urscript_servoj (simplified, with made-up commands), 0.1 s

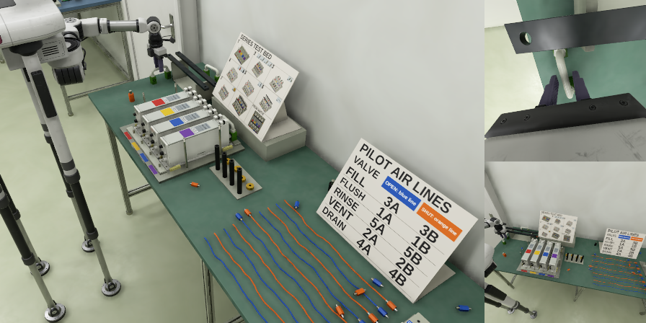R joints -77 93 93 97 87 86 -27, 706 253 70, 0 0 -100, 12 -99 0, 28. Torso joints 669. Base. Camera -17 -1616 1082, 42 64 -64, 84 -55 1
servoj([-1.3424, 1.6206, 1.6303, 1.6925, 1.5259, 1.5041, -0.4646])
rq_move(190)
set_torso([0.669])
set_base([0.000, 0.000, 0.0000])

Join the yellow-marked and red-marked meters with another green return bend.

rq_move(253)
